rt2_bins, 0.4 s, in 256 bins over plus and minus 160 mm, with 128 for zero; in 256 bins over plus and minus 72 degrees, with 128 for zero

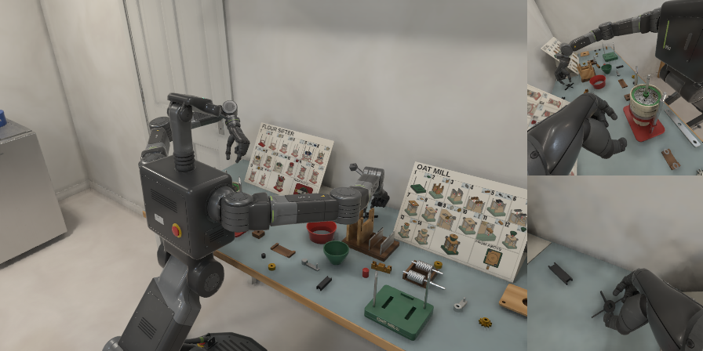R 671 -272 50, -11 27 -96, 99 -7 -13, 23, tips 15 20 124, 15 73 126, 6 44 74, -10 40 66, -21 39 59. L 406 234 227, -48 -3 -88, -5 100 -1, 23, tips 15 -20 125, 15 -73 126, 7 -44 74, -10 -40 66, -21 -39 60. Base. Camera -654 -1059 991, 61 64 -46, 70 -71 -6

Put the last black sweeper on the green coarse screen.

0 128 128 122 128 128 128 193 128 128 128 128 128 128 128 128 128 128 128 128 128 128 128 128 128 128 128 128 128 193 128 128 128 128 128 128 128 128 128 128 128 128 128 128 128 128 128 128
